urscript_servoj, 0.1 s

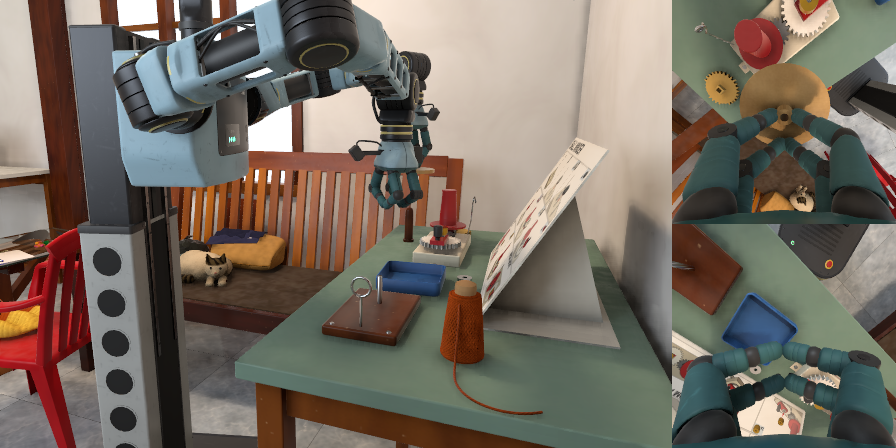R joints 110 22 -109 101 -74 76 138, 431 -35 130, -1 -1 -100, -43 90 0, 0, tips 19 -8 109, 19 6 108, -19 8 109, -19 -7 108. L joints 116 55 -107 102 -75 91 -98, 472 250 201, 0 0 -100, -80 -61 0, 11, tips 19 14 130, 19 -13 130, -19 -4 130, -19 6 130. Torso joints 652. Base. Camera 408 -947 304, -9 97 -21, 100 9 0
servoj([1.9132, 0.3771, -1.9076, 1.7600, -1.2838, 1.3258, 2.4125]) # right
rq_move(255) # right
set_thumb([0.019, -0.008, 0.109]) # right
set_index([0.019, 0.006, 0.108]) # right
set_middle([-0.019, 0.008, 0.109]) # right
set_ring([-0.019, -0.007, 0.108]) # right
servoj([2.0224, 0.9618, -1.8756, 1.7843, -1.3073, 1.5859, -1.7049]) # left
rq_move(231) # left
set_thumb([0.019, 0.014, 0.130]) # left
set_index([0.019, -0.013, 0.130]) # left
set_middle([-0.019, -0.004, 0.130]) # left
set_ring([-0.019, 0.006, 0.130]) # left
set_torso([0.652])
set_base([0.000, 0.000, 0.0000])

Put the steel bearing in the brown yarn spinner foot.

servoj([1.8540, 0.3270, -1.9441, 1.5727, -1.2947, 1.3048, 2.4798]) # right
rq_move(234) # right
set_thumb([0.019, -0.013, 0.109]) # right
set_index([0.019, 0.012, 0.109]) # right
set_middle([-0.019, 0.014, 0.109]) # right
set_ring([-0.019, -0.013, 0.110]) # right
servoj([2.0227, 0.9627, -1.8753, 1.7849, -1.3066, 1.5862, -1.7048]) # left
rq_move(255) # left
set_thumb([0.019, 0.000, 0.124]) # left
set_index([0.019, 0.012, 0.117]) # left
set_middle([-0.019, 0.018, 0.117]) # left
set_ring([-0.019, -0.017, 0.117]) # left
set_base([0.000, 0.000, -0.0001])
